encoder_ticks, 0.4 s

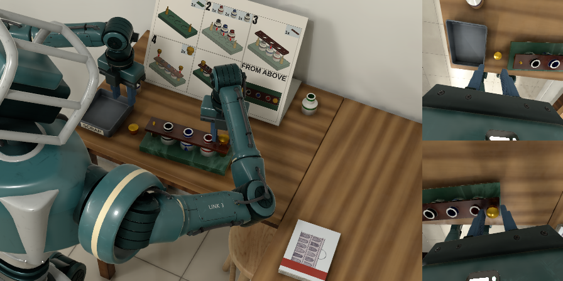R joints 56 26 -48 89 57 -110 26, 509 -159 90, 1 1 -100, 33 -94 0, 35. L joints 77 30 -75 99 80 -100 66, 457 107 132, 0 0 -100, 0 -100 0, 37. Torso joints 355. Base. Camera -505 -719 1412, 56 33 -76, 53 -85 2
2685,2341,1497,3055,2692,795,2342,35,2923,2394,1195,3175,2959,909,2804,37,355,0,0,2048

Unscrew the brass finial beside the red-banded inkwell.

2685,2340,1497,3055,2692,795,2342,25,2923,2394,1195,3175,2959,909,2804,37,355,0,0,2048
